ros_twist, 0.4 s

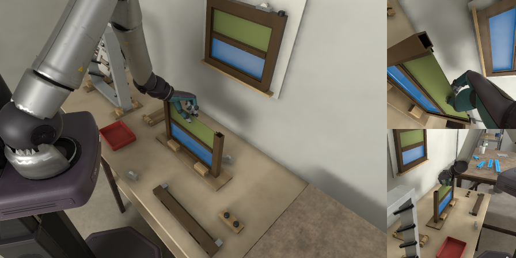R 454 265 224, 31 -42 -85, 84 54 4, 0, tips 16 39 124, 23 53 126, 6 53 126, -10 43 56, -22 42 51. Camera 316 -446 845, 15 72 -68, 98 -20 0

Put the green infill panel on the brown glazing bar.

twist: {linear: {x: 0.000, y: 0.000, z: -0.001}, angular: {x: 0.00, y: 0.00, z: 0.00}}
gripper: {position: 0.006}
thumb: {thumb_x: -0.006, thumb_y: -0.053, thumb_z: 0.017}
index: {index_x: 0.004, index_y: 0.034, index_z: 0.008}
middle: {middle_x: 0.001, middle_y: 0.031, middle_z: 0.011}
ring: {ring_x: 0.000, ring_y: 0.000, ring_z: 0.000}
little: {little_x: 0.000, little_y: 0.000, little_z: 0.000}
